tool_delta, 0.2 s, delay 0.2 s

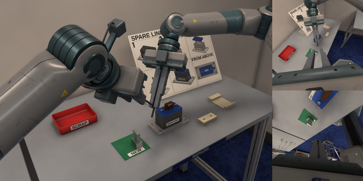R 33 414 640, -29 73 -62, 91 0 -42, 4. L -20 318 526, 29 71 64, 91 0 -42, 24. Base. Camera 586, -3 49 87, 100 5 0

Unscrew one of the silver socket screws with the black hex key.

R565507459502541502496 L439501425500500500500 B500500500
